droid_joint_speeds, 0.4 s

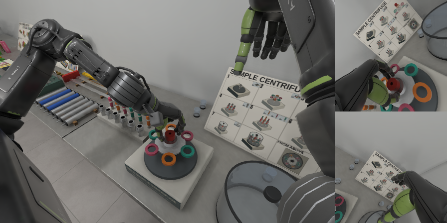R joints 131 34 -84 70 -89 99 -144, 520 -212 422, 0 0 -100, 100 0 0, 96, tips 15 -12 123, 21 106 124, 4 106 125, -13 107 122, -28 104 102. L joints 125 11 -104 108 84 -68 85, 427 -66 171, 0 0 -100, -97 26 0, 42, tips 15 -18 124, 24 -75 125, 6 -75 125, -10 -40 66, -21 -39 60. Torso joints 331. Base. Camera 164 -307 550, 57 54 -62, 67 -74 -3

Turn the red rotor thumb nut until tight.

[0.00, -0.01, 0.00, -0.02, 0.00, 0.00, -0.01, 0.00, 0.000, 0.000, 0.000, 0.000, 0.000, 0.000, 0.000, 0.000, 0.000, 0.000, 0.000, 0.000, 0.000, 0.000, 0.000, 0.01, -0.54, 0.01, -0.51, 0.38, -0.94, 1.32, 0.56, 0.000, 0.000, 0.000, 0.000, 0.000, 0.000, 0.000, 0.000, 0.000, 0.000, 0.000, 0.000, 0.000, 0.000, 0.000, -0.003, 0.000, 0.000, 0.000]
